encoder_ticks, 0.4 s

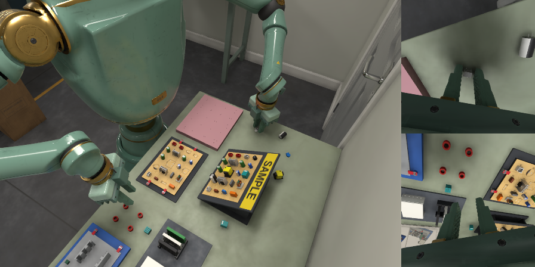R joints 22 77 -51 141 68 -72 42, 305 -259 923, 26 23 -94, -67 74 0, 26. L joints 55 51 -85 105 83 -86 -25, 385 255 818, 0 1 -100, 95 -31 0, 20. Torso joints 387. Base. Camera 648 -369 1585, -41 47 -79, 74 67 1
2296,2924,1472,3647,2826,1229,2523,26,2675,2631,1083,3243,2995,1069,1760,20,387,0,0,2048

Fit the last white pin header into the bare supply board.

2296,2924,1472,3647,2826,1230,2522,26,2705,2555,1014,3271,2937,874,1983,20,387,0,0,2048
